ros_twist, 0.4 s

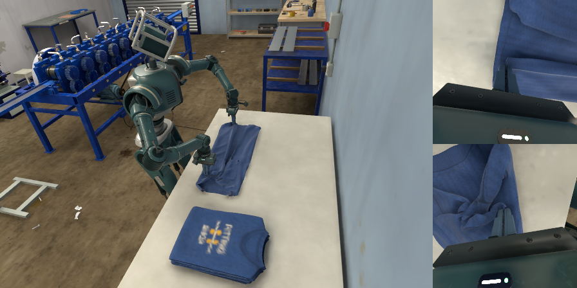R 334 -206 825, 0 -1 -100, -100 1 0, 2. L 373 305 835, 1 -1 -100, -2 -100 1, 3. Base. Camera 751 -1270 1817, -25 77 -58, 96 26 -7

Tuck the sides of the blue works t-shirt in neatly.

right_twist: {linear: {x: 0.000, y: 0.000, z: 0.038}, angular: {x: 0.01, y: 0.04, z: 0.00}}
right_gripper: {position: 0.000}
left_twist: {linear: {x: -0.002, y: 0.001, z: 0.002}, angular: {x: 0.00, y: 0.00, z: 0.00}}
left_gripper: {position: 0.000}
cmd_vel: {linear: {x: 0.000, y: 0.000}, angular: {z: 0.000}}
